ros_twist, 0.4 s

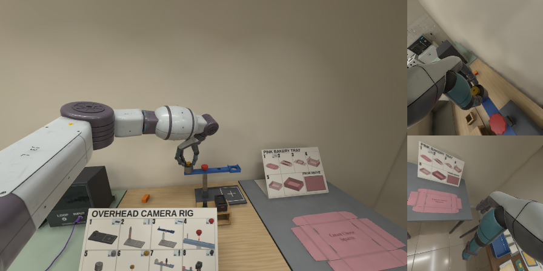R 619 -606 1246, 0 0 -100, 100 0 0, 119, tips 21 -13 152, 30 130 154, 6 130 155. L 817 406 1075, 2 -2 -100, 29 -96 3, 33, tips 21 -31 153, 30 -84 155, 5 -84 154. Base. Head 25 17. Camera 217 39 1449, 87 40 -30, 42 -91 0

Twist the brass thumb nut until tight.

right_twist: {linear: {x: 0.000, y: 0.000, z: 0.000}, angular: {x: 0.00, y: 0.00, z: 0.00}}
right_gripper: {position: 0.119}
right_thumb: {thumb_x: 0.000, thumb_y: 0.000, thumb_z: 0.000}
right_index: {index_x: 0.000, index_y: 0.000, index_z: 0.000}
right_middle: {middle_x: 0.000, middle_y: 0.000, middle_z: 0.000}
left_twist: {linear: {x: -0.002, y: 0.003, z: 0.002}, angular: {x: -0.01, y: 0.01, z: 1.06}}
left_gripper: {position: 0.022}
left_thumb: {thumb_x: 0.000, thumb_y: -0.017, thumb_z: 0.000}
left_index: {index_x: 0.000, index_y: 0.000, index_z: 0.000}
left_middle: {middle_x: 0.000, middle_y: 0.018, middle_z: 0.000}
cmd_vel: {linear: {x: 0.000, y: 0.000}, angular: {z: 0.000}}
head: {pan: 0.00, tilt: 0.00}
